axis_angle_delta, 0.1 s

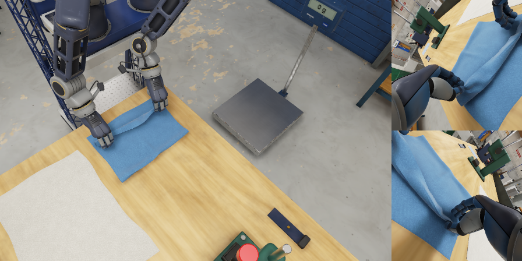R 563 -330 922, 0 0 -100, 100 -2 0, 21, tips 13 23 105, 17 56 106, 4 56 105, -11 56 103. L 587 -137 953, -1 0 -100, -96 27 1, 0, tips 12 -38 102, 18 -48 106, 3 -46 105, -11 -41 102. Camera 1094 -492 1757, -36 41 -84, 68 73 6

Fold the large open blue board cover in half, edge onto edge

right position: 0.0 0.0 0.0; gripper: 2.1; thumb: 0.0 0.0 0.0; index: 0.0 0.0 0.0; middle: 0.0 0.0 0.0; ring: 0.0 0.0 0.0
left position: -1.4 1.2 -1.7; rotation: 0.01 -0.04 1.00 6.2; thumb: 0.2 -0.8 -0.3; index: -0.1 1.0 -0.4; middle: 0.0 0.5 -0.3; ring: 0.0 0.0 0.0
